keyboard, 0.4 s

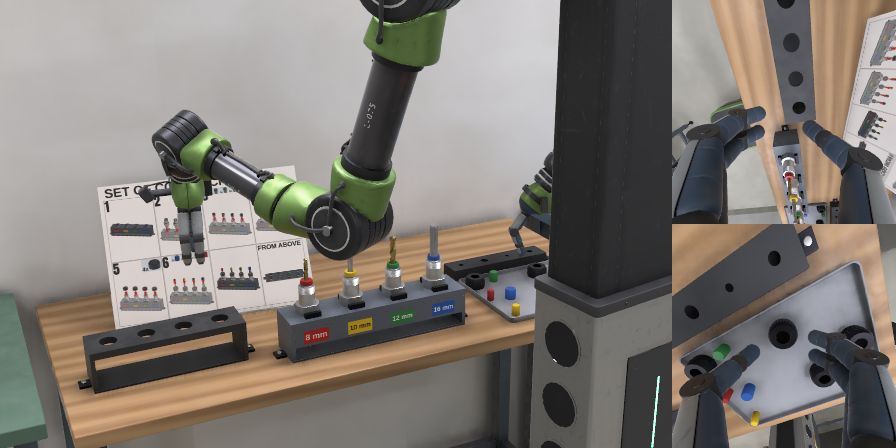R 420 803 1974, 0 100 -1, 100 0 0, 53, tips 0 -36 145, 12 34 146, -12 35 147. L -276 632 1601, 0 100 0, -14 0 99, 41, tips 0 29 145, 12 -28 147, -12 -29 147. Base. Camera 1690, -1 35 94, 100 3 0

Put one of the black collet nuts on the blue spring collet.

-
